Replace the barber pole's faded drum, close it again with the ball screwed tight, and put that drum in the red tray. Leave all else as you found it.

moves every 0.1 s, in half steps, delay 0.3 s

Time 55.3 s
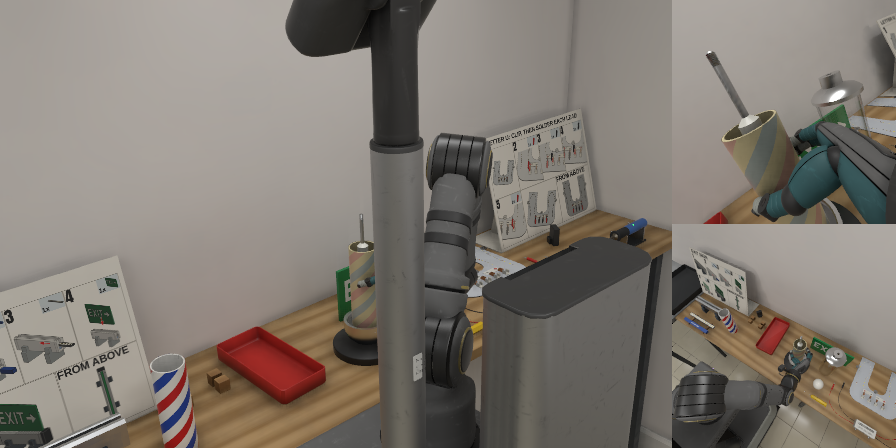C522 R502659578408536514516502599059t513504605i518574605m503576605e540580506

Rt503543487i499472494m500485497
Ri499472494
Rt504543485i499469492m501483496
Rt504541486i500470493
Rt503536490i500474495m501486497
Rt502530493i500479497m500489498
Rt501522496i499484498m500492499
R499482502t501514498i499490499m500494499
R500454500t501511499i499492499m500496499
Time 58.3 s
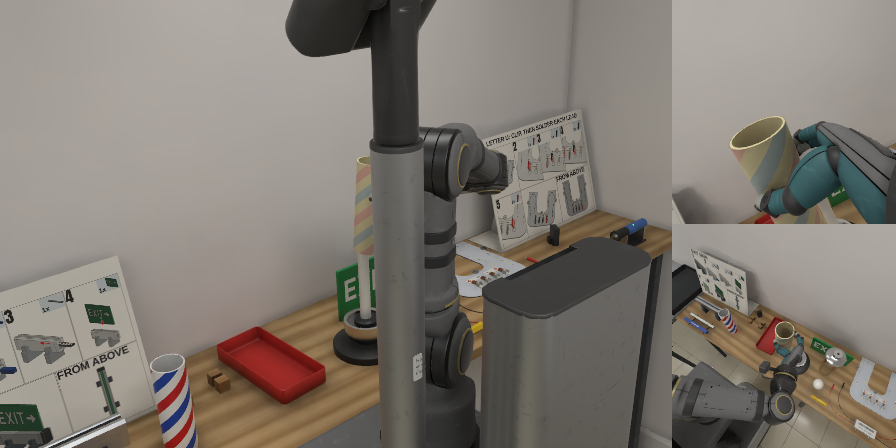C522 R507610558407535488488502599050t513508605i518570605m503571605e527568473

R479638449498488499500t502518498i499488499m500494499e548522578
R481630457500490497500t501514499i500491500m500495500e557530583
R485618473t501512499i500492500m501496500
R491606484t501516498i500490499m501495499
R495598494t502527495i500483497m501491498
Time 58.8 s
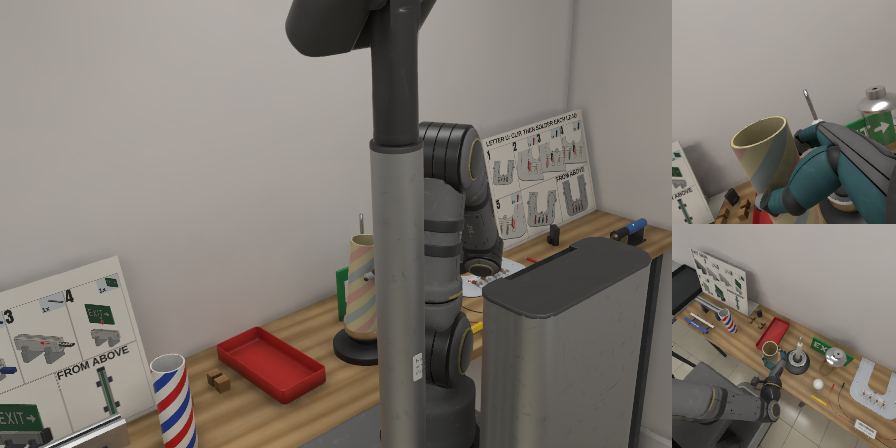C522 R502642544408535480479502598051t513507605i517571605m503571605e533570486

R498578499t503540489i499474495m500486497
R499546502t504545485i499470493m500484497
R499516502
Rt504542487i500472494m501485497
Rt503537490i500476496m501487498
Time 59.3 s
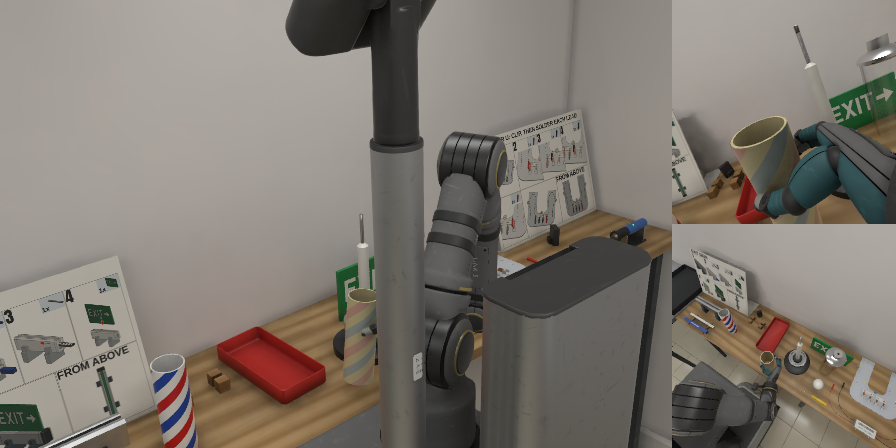C522 R500666540409535478477502597050t513508604i518570605m504571605e545580504

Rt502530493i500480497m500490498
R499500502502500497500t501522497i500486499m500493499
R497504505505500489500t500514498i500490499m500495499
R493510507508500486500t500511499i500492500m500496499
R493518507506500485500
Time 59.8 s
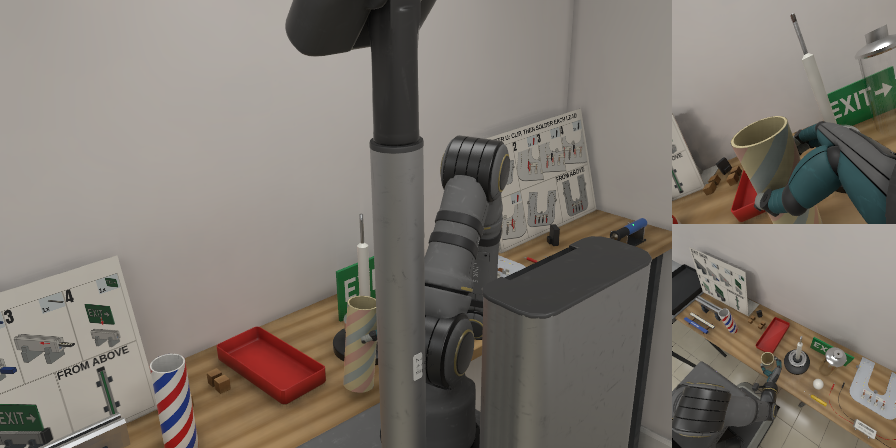C522 R500668540409536478477502597050t513508605i517571605m503571606e546581505

R492520504504500491500t501519498i500488499m500494499
R496516502t502531494i500480497m501490498
Rt501516498i500490499m500495499
Rt500499500i500501500m499500500
R499498502t500498500m500501500
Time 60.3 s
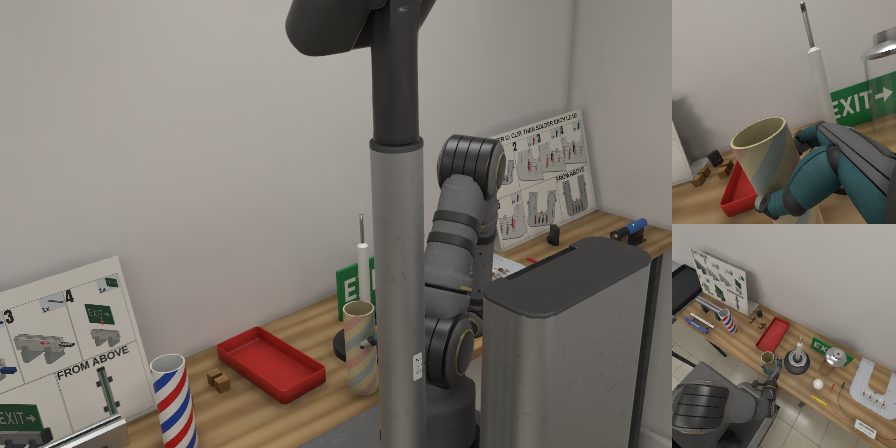C522 R499672541413544479477500597051t513507604i517571605m503571605e545581505

Rt500498500i500502500m500502500
Rt500498500i500502500m500502500
Rt500497500i500503500m500503500
Rt500492500i500508500m500508500
Rt500492500i500508500m500508500
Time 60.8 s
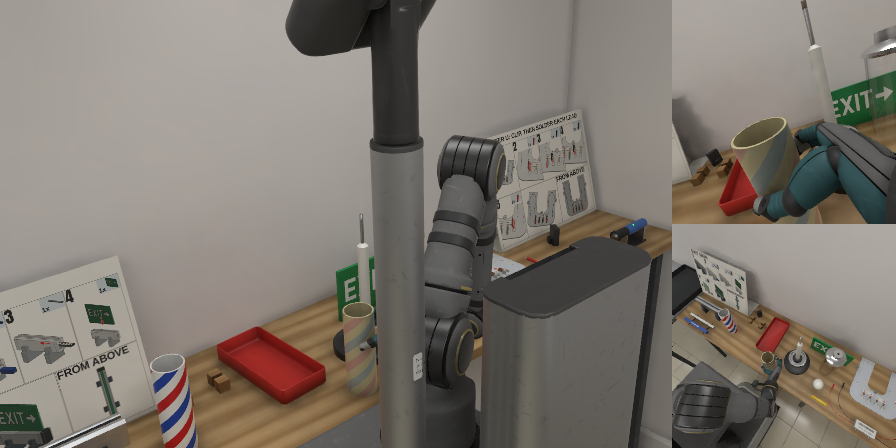C522 R499672541413545479477500597055t513505604i517572605m503573605e545581506

Ri500506500
hold
hold
hold
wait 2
R532494510t500498500i500503500m501503500
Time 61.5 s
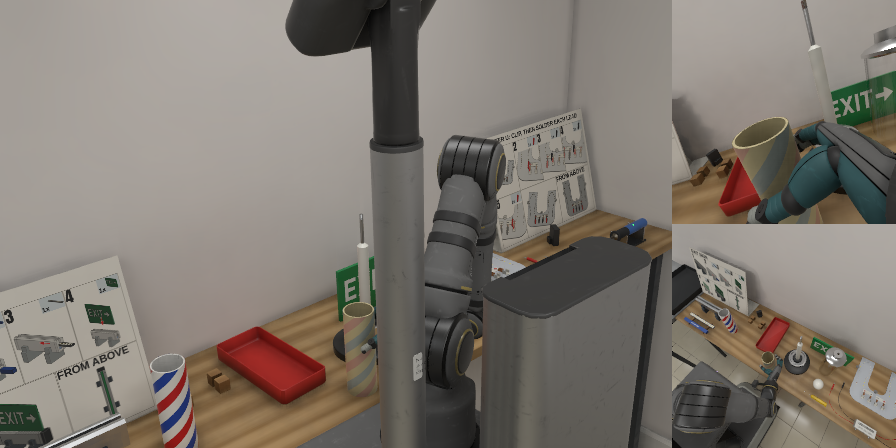C522 R499672541413545479477500597074t513496604i518583605m503582605e545581506

R562486519
R587474526
R579464523500496500500m500501500
R539448515499482502500
R489432505499466502500
R436420494498452503500
R402418487498448503500
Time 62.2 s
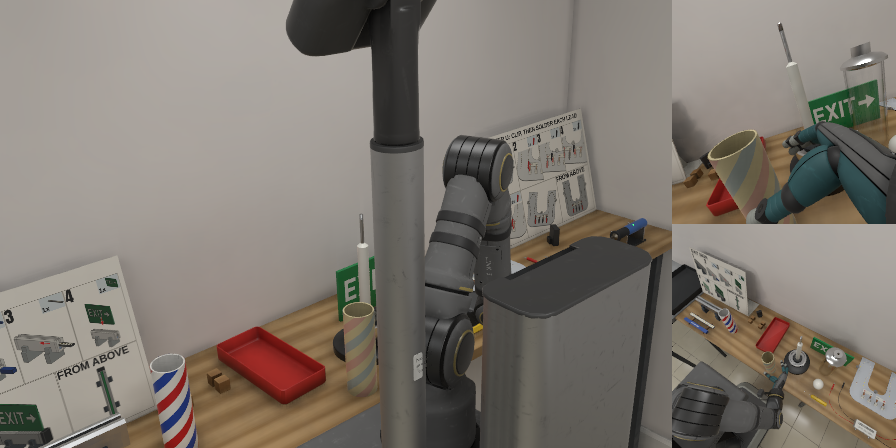C522 R511668545413545479477500597079t513494604i518586605m504585605e547581504

R377428485497448505500
R365440484498452503500
R357458485496460502500
R353474483496468502500
R350488481496474502500
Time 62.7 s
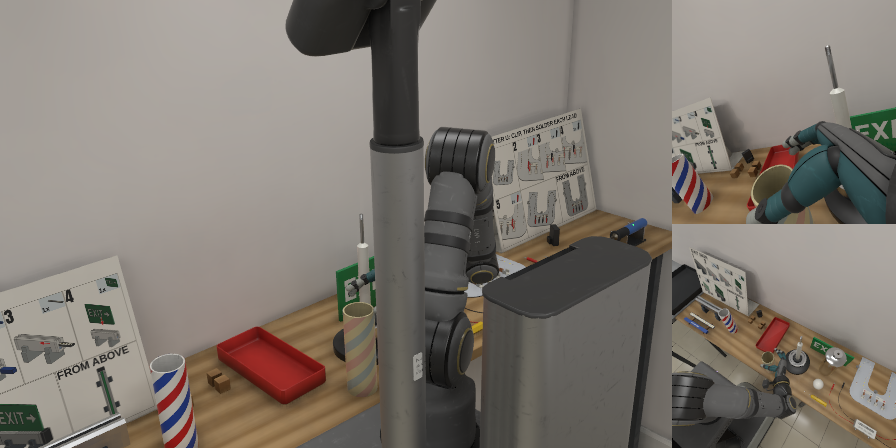C522 R499652542424543452447500585079t513493604i518586605m504585605e538576499

R350498478498476503500
R348514477498476503500
R347528474498474503500
R350548474496462502500
R355562474496450502500
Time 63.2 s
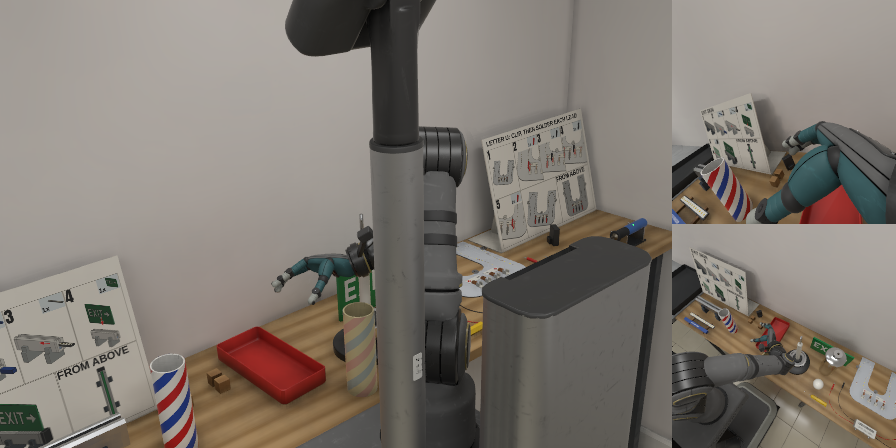C522 R471646538437540433428501569079t513493604i518586605m504585605e529576502

R361578479496440502500
R371586483497436500500
R390588487497440500500
R413578488498450499500
R449554493498470499500
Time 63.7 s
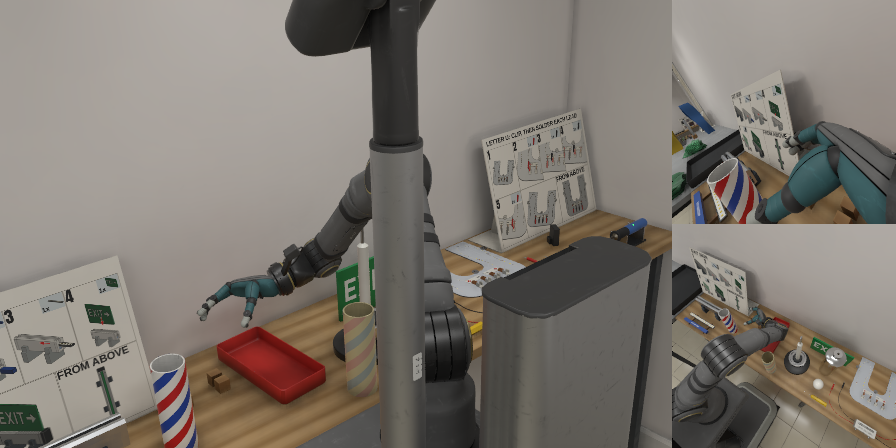C522 R437656531463537415408502540079t513493604i518586605m504585605e516591520

R478526497500488500500
hold
hold
hold
hold
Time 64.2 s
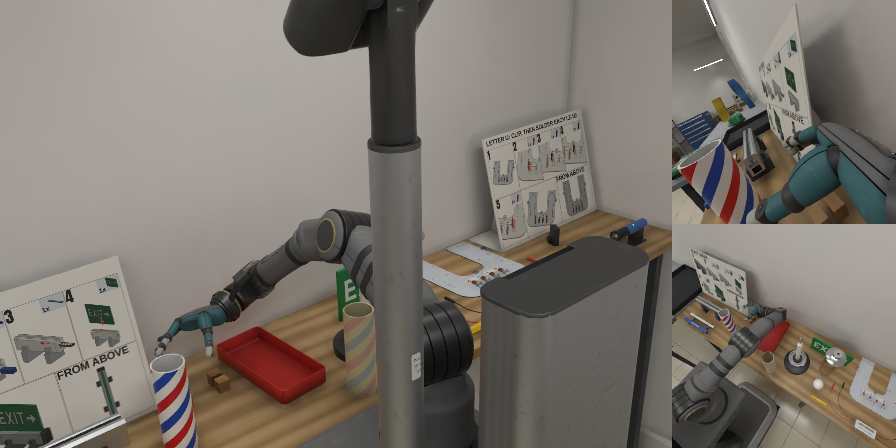C522 R421670529494535407400502508079t513493604i518586605m504585605e497617527

R502500501
hold
R502500501
R502500501
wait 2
R508500479
R511502456
R510504436
R505506433
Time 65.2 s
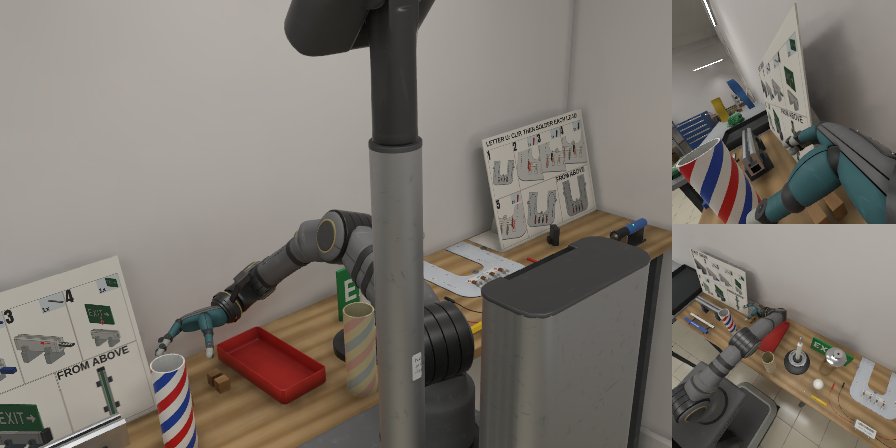C522 R421670529493535407400502508079t513493604i518586605m504585605e498617527

R499508431
R496510432
R496512429
R496512432
R498510450
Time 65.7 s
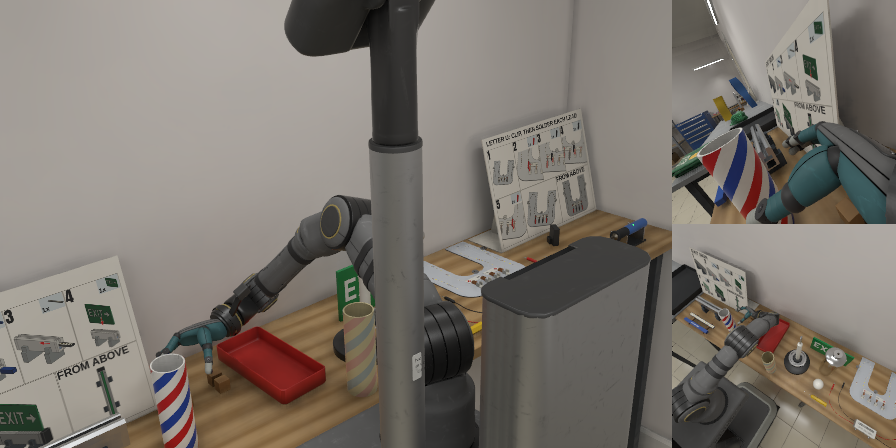C522 R423671517493535407400502508079t513493604i518586605m504585605e500609526

R499506473
hold
hold
hold
Rt500507500i500496500m500494500
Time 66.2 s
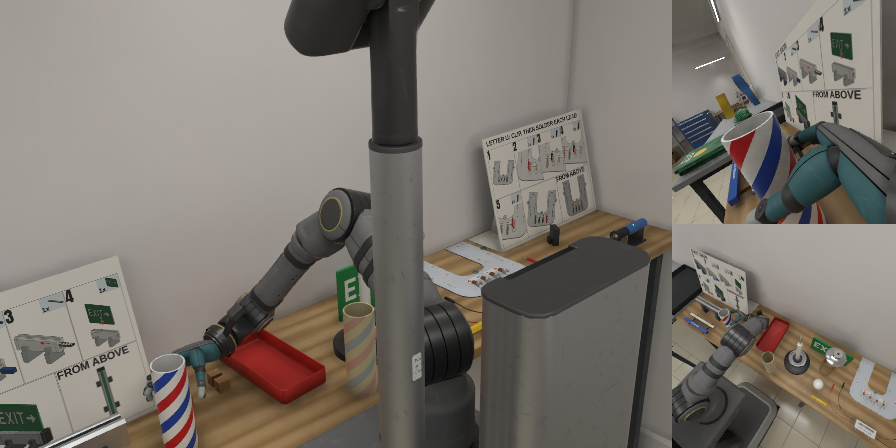C522 R422674504493535407400502508079t513493604i518586605m504585605e500606524

R503500500t500512500i500491500m500489500
Rt500512500i500490500m500488500
Rt500511500i500490500m500488500
Rt500506500i500490500m500501500
Rt500509500i500498500m500498500
Rt502526496i500490499m500492498
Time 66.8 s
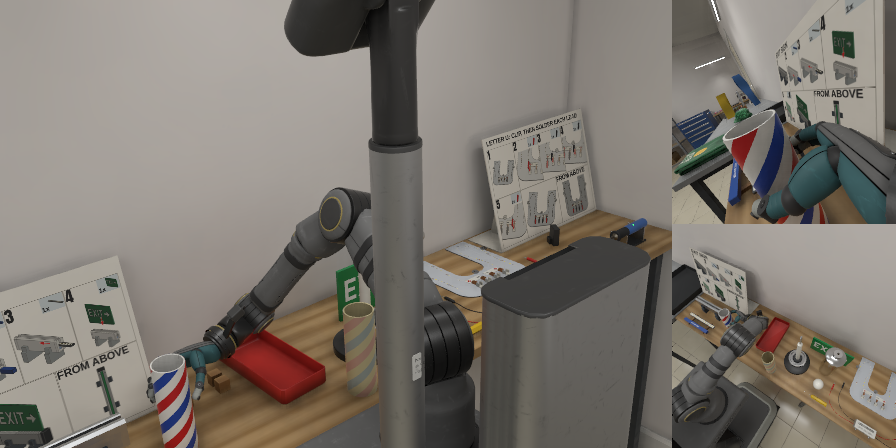C522 R422674504493535407400502508060t513504605i518577606m504575605e500606524

Rt503540489i499478497m500486497
Rt504542486i499473496m500484497
Rt504543485i499471494m500481496
Ri500471494
Rt503540486i500472495m500482497
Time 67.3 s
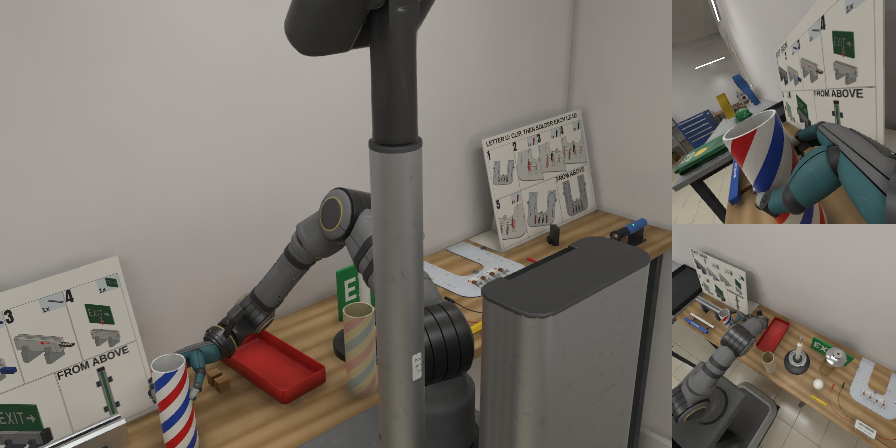C522 R422674504493535407400502508051t513509604i517573606m504574605e500606524

Rt502535490i500477497m501485498
Rt501528493i500483498m501488498
R500482500t501520496i500488499m500491499
R502450501t500516498i500492500m500492499
R512420514500506500500t501515499i500493500
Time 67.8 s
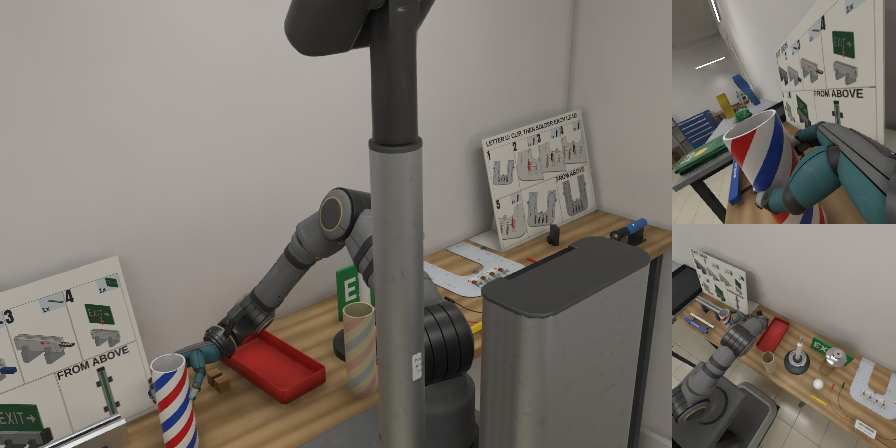C522 R422674504493535407400502508051t513510605i517572606m504573605e500606524

R531404536500516500500t501520497i500489499m500491499
R553402561500528500500t502529494i499483498m500488498
R569402580500538500500t504540488i499475496m500484497
R579404589500542500500t504543485i499473495m500482496
R582404592499544502500t504544484i500472494m501481496
